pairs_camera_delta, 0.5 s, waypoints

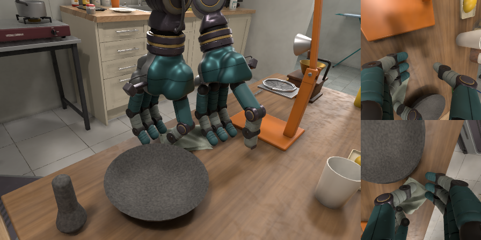R -52 41 636, -8 84 53, -81 -37 46, 26, tips 0 -28 231, 37 26 235, 0 26 234, -37 26 235. L 148 41 624, 24 95 22, 47 9 -88, 78, tips 0 55 232, 37 -52 234, 0 -52 235, -37 -52 234. Camera 399, 7 -85 -52

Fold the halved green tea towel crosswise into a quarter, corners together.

R: position x=+1 y=-23 z=-14 rotation rx=+0.1 ry=-0.2 rz=+0.3 grip=+5 thumb thumb_x=+0 thumb_y=-3 thumb_z=+0 index index_x=+0 index_y=+3 index_z=+0 middle middle_x=+0 middle_y=+3 middle_z=+1 ring ring_x=+0 ring_y=+3 ring_z=+0 | L: position x=+1 y=-10 z=-4 rotation rx=-0.2 ry=+0.1 rz=-0.3 grip=+1 thumb thumb_x=+0 thumb_y=+0 thumb_z=+0 index index_x=+0 index_y=+0 index_z=+0 middle middle_x=+0 middle_y=+0 middle_z=+0 ring ring_x=+0 ring_y=-2 ring_z=+0
